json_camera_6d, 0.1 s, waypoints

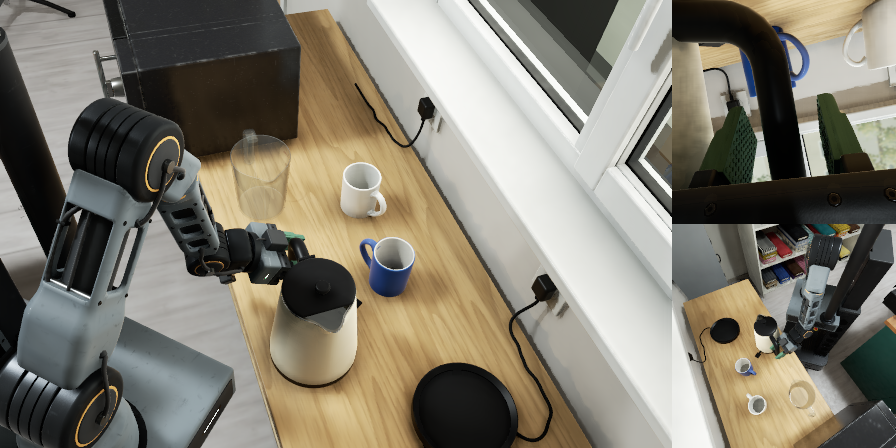R -66 58 1154, 77 10 63, -34 -78 52, 50. Camera 1053, 7 -63 -77
{"arm": {"position": [-0.066, 0.058, 1.154], "rotation": [-0.546, 0.616, 0.568, -0.336, -0.782, 0.525], "gripper": 0.050}}

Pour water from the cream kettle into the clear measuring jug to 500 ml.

{"arm": {"position": [-0.066, 0.058, 1.153], "rotation": [-0.546, 0.616, 0.568, -0.334, -0.782, 0.527], "gripper": 0.009}}
